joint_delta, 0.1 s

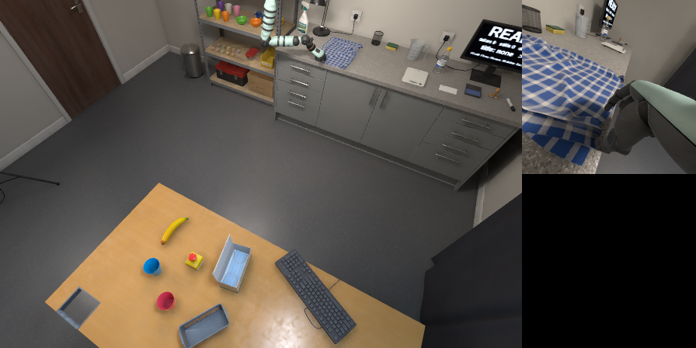R joints -21 -16 119 3 -56 22, 375 166 79, 11 29 -95, 99 2 12, 32, tips 15 14 125, 23 79 125, 5 43 74, -11 40 66, -27 38 60. Torso joints 401. Base. Camera 1042 -2018 1442, -30 51 -80, 87 50 0

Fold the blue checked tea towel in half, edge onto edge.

R493498516511487495501t499500500i500499500m500500500r500500500l500500499 B500500500
